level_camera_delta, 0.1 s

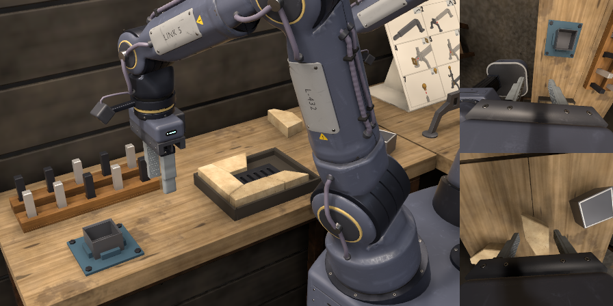R 238 597 1264, 0 100 0, 53 0 -85, 71. L -129 481 817, 0 100 0, -52 0 85, 50. Base. Camera 644, -1 47 88, 100 3 0

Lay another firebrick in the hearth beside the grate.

R500508500 L500500500 B500500500
